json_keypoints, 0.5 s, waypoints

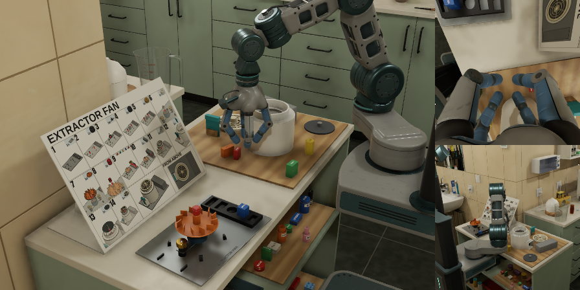R 429 145 124, 0 0 -100, 58 -82 1, 33, tips 0 -26 157, 26 0 157, 0 26 157, -26 0 157. Base. Camera -175 1287 797, 46 -75 -47, -86 -51 -1
{"arm": {"points": [428.7, 145.6, 243.6, 413.8, 167.0, 123.4, 444.5, 123.4, 123.7], "thumb": [0.0, -26.0, 157.0], "index": [25.6, 0.0, 157.2], "middle": [0.0, 26.2, 157.1], "ring": [-25.9, 0.0, 156.9]}, "base": [0.0, 0.0, 0.000]}

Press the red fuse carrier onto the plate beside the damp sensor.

{"arm": {"points": [492.2, 94.3, 221.6, 488.8, 112.2, 100.1, 497.8, 59.9, 103.8], "thumb": [0.0, -26.7, 157.1], "index": [25.7, 0.0, 157.2], "middle": [0.0, 26.1, 157.2], "ring": [-25.7, 0.0, 156.9]}}
